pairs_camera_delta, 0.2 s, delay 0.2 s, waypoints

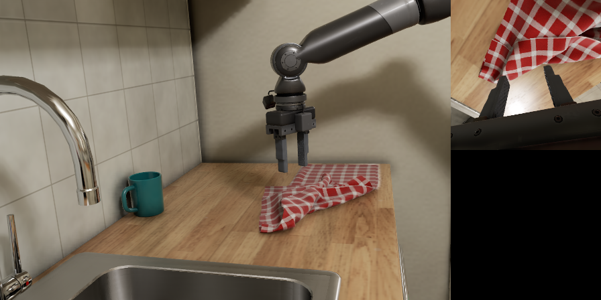R 149 30 1006, 7 98 21, 76 -19 62, 55. Camera 369, -7 -97 -21

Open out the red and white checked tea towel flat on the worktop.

position x=-29 y=+20 z=-11 rotation rx=-1.3 ry=-17.6 rz=-3.9 grip=-3
